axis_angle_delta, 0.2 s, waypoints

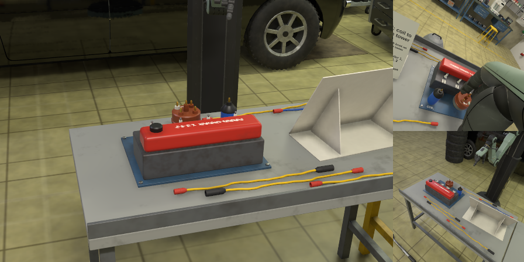R 594 42 372, 0 0 -100, 100 0 0, 81, tips 20 -13 147, 20 121 150, 8 53 90, -14 48 80. Base. Camera 2414 -16 843, -89 -2 -46, -3 100 2

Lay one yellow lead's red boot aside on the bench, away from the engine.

position: 0.0 0.0 0.0; rotation: -0.55 -0.82 -0.14 0.1; gripper: 8.0; thumb: 0.0 0.0 0.0; index: 0.0 0.4 -0.2; middle: 0.0 0.0 0.0; ring: 0.0 0.0 0.0
base: 0.0 0.0 -5.4
